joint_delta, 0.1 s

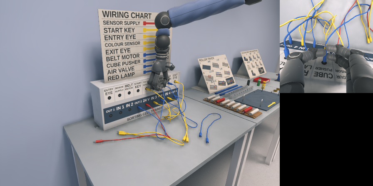R joints 86 56 -104 96 -71 -7 50, 760 -444 174, 5 -1 -100, 17 98 0, 0, tips 0 -12 158, 15 7 160, -15 11 161. Torso joints 842. Base. Camera 294 329 493, 58 -74 -36, -79 -61 -1

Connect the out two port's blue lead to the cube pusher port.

R501498501496498502499500t500508496i500495497m500492496
